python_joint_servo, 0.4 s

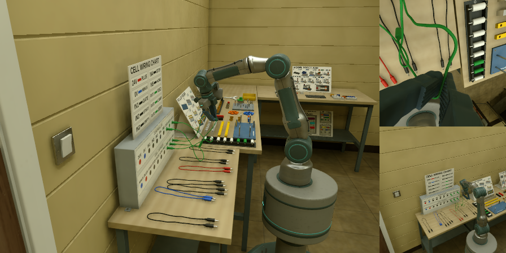R joints 3 13 95 -16 84 -157, 478 -90 223, -22 -26 -94, -35 -88 32, 3. Torso joints 28. Base. Camera 125 1365 716, 30 -89 -34, -95 -32 0
arm.servo_j([0.051, 0.234, 1.660, -0.275, 1.465, -2.737])
arm.gripper.move(0.003)
torso.move(0.028)
base.move(0.000, 0.000, 0.000)

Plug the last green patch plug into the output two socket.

arm.servo_j([0.012, 0.142, 1.736, -0.357, 1.360, -2.985])
arm.gripper.move(0.000)
